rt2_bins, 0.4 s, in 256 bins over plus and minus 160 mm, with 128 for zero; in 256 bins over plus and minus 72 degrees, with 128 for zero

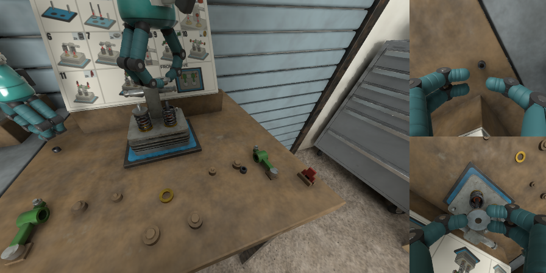R 473 -27 157, -3 1 -100, -68 73 3, 23, tips 0 -21 129, 12 18 131, -12 19 131. L 532 253 51, -1 0 -100, 56 83 0, 20, tips 0 19 130, 12 -18 130, -12 -18 131. Base. Head -17 40. Camera 190 -25 251, 73 -23 -64, -29 -96 0

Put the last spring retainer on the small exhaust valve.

0 128 128 128 128 128 128 239 128 128 128 128 128 128 128 128 128 129 135 112 128 128 129 215 128 128 128 128 128 128 128 128 128 128 128 128 128 128
